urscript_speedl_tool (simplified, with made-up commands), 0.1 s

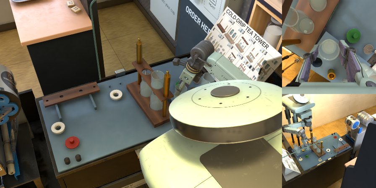R 177 997 937, -22 97 14, 52 0 86, 53. Base. Camera 1111, 0 74 67, 100 0 0

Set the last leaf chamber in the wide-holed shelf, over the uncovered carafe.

speedl(in_tool([0.036, -0.001, -0.118, 0.00, 0.00, 0.00]), a=5)
rq_move(159)
set_base([0.000, 0.000, 0.00])
